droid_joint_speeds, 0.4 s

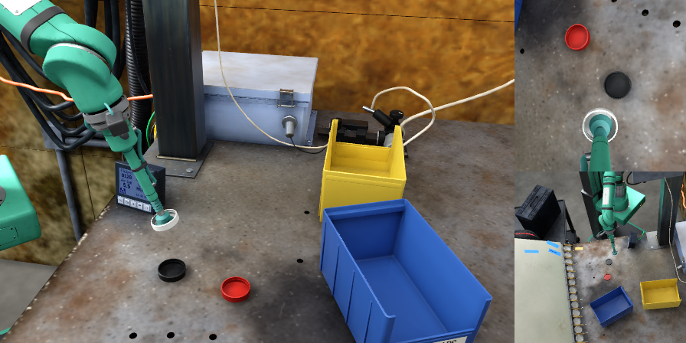R joints 60 -8 28 102 -155 -49 33, 349 -417 966, 27 -17 -95, -96 -5 -26, 0. Torso joints 505. Camera 90 -1052 1473, 50 70 -51, 82 -58 1

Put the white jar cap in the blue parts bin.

[-0.03, 0.03, 0.01, -0.09, 0.00, 0.21, -0.09, 1.00, 0.000]
